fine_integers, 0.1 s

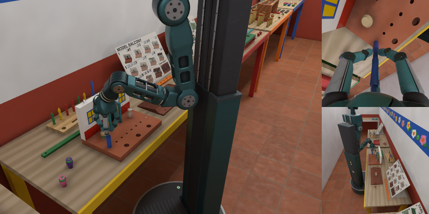R 319 -75 123, 3 0 -100, -72 69 -2, 16, tips 0 -17 153, 14 8 153, -14 8 153. Base. Camera 424 821 774, -30 -79 -53, -94 35 0
31897,-7478,12289,-12183,28651,-123,1637,0,-1665,15290,1400,808,15284,-1441,832,15285,0,0,0

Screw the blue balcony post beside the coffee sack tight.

31876,-7501,12295,-12176,28654,-121,512,0,-1065,15290,900,508,15284,-941,532,15285,1,0,-1
